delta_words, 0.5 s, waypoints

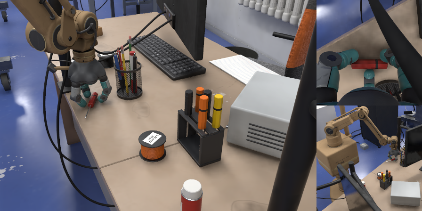R -208 448 797, 0 100 0, 53 0 85, 44, tips 0 -32 120, 28 16 120, -28 16 119. Camera 468, -1 52 86, 100 1 0

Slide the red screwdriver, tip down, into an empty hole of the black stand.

R right 0 close 22t500512500i489493501m510494500
